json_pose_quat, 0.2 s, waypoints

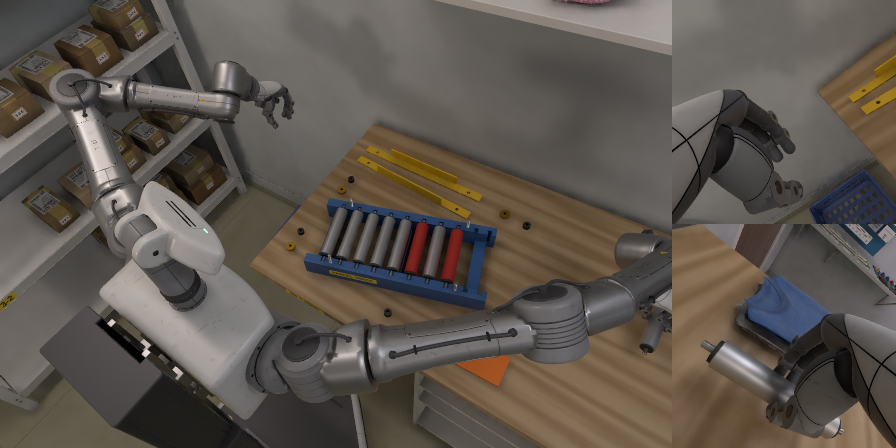R 657 -720 65, 0 0 -100, 1 -100 0, 26, tips 15 30 134, 25 72 135, 7 72 135, -11 46 60. L 621 321 222, 0 0 -100, -100 0 0, 30, tips 15 -27 134, 26 -74 135, 7 -74 135, -11 -43 71. Base. Camera -41 -505 1103, 41 43 -80, 59 -80 -12
{"right": {"position": [0.657, -0.720, 0.065], "rotation": [0.001, -1.000, -0.004, 0.000], "gripper": 0.026, "thumb": [0.015, 0.030, 0.134], "index": [0.025, 0.072, 0.135], "middle": [0.007, 0.072, 0.135], "ring": [-0.011, 0.046, 0.060]}, "left": {"position": [0.621, 0.321, 0.222], "rotation": [0.001, -0.706, 0.708, 0.001], "gripper": 0.030, "thumb": [0.015, -0.027, 0.134], "index": [0.026, -0.074, 0.135], "middle": [0.007, -0.074, 0.135], "ring": [-0.011, -0.043, 0.071]}, "base": [0.000, 0.000, 0.000]}

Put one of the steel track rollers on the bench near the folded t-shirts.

{"right": {"position": [0.656, -0.718, 0.044], "rotation": [0.000, -1.000, -0.004, -0.002], "gripper": 0.011, "thumb": [0.016, 0.056, 0.125], "index": [0.024, 0.060, 0.131], "middle": [0.006, 0.059, 0.130], "ring": [-0.011, 0.045, 0.061]}, "left": {"position": [0.621, 0.322, 0.222], "gripper": 0.031, "ring": [-0.011, -0.044, 0.071]}}
